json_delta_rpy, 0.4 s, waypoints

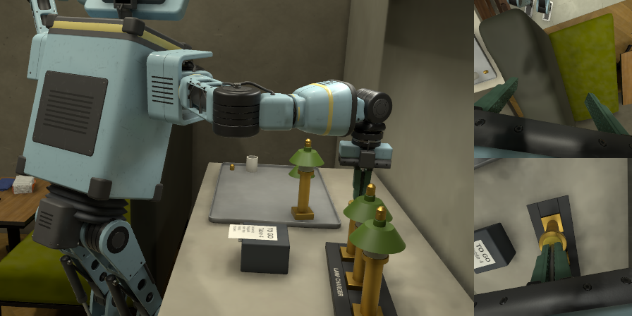R 86 -724 1001, 0 0 -100, 44 -90 0, 7. L 353 249 1213, 0 0 -100, 0 100 0, 110. Base. Camera -955 -1035 1382, 81 51 -28, 54 -84 4

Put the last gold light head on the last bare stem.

{"right": {"position": {"x": 0.0, "y": 0.3, "z": -5.8}, "grip": 0.00}, "left": {"position": {"x": 0.2, "y": 0.1, "z": -0.3}}}
